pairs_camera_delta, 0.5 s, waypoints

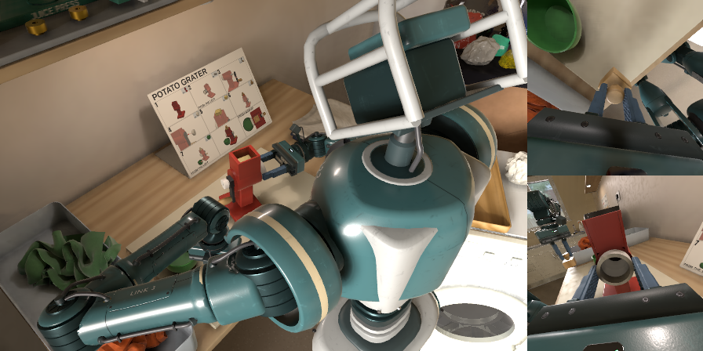R -9 -19 1173, -86 36 -36, -51 -58 63, 58. L -105 230 949, 1 72 69, 99 11 -12, 28. Base. Camera 1753, 0 -72 -69

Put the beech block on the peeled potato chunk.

R: position x=-1 y=+0 z=+0 grip=-13 | L: position x=+22 y=-184 z=+27 rotation rx=+2.6 ry=-20.4 rz=-28.0 grip=-13 | base forward=+0 left=+0 turn_left=+0.0
